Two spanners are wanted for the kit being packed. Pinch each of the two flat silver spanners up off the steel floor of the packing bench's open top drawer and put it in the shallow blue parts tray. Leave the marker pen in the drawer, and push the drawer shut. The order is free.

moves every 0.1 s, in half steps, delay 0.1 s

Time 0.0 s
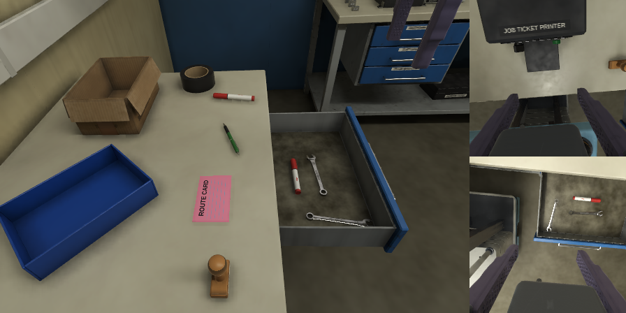C544 R560545348500600500503500600080e559492275 L480551238500600500504500600080e530498186

hold
R500506500
R500514500500500500497
R503532501
R503552503500502500496
R502574506
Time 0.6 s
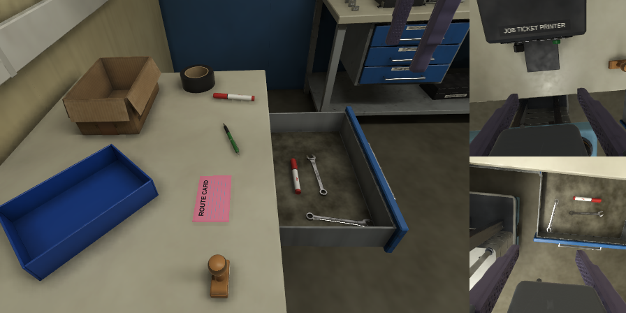C544 R560547348500600500503500600077e559492275 L480551238500600500503500600080e530498186

R501590508500504500497
R502602510500504500500
R505608511500504500496
R506610508500504500500
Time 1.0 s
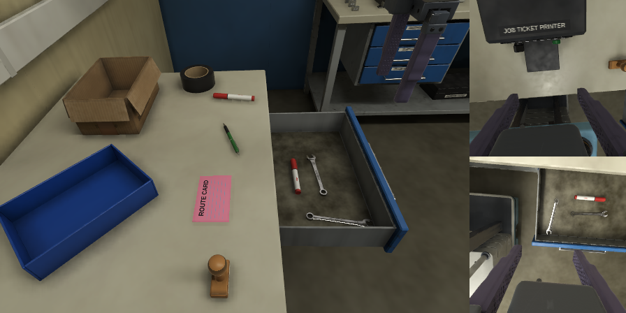C544 R560564349500600500506500600066e559493277 L480551239500600500504500600080e530498186

R505608507500504500497
R504610505
R502610506502504499496
R502610506
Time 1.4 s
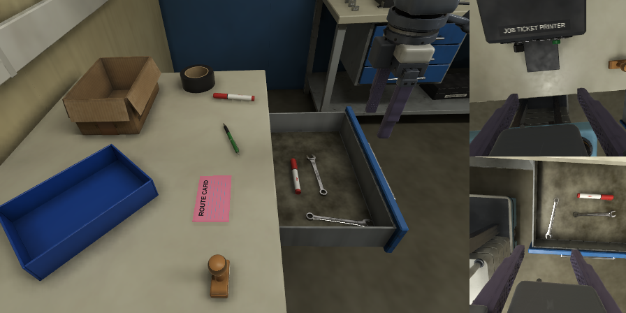C544 R561583350500600499508501600059e559495283 L480551239500600500504500600080e530498186

R501608508502504499497
R504606509500504500500
R506608508500504500496
R507608506
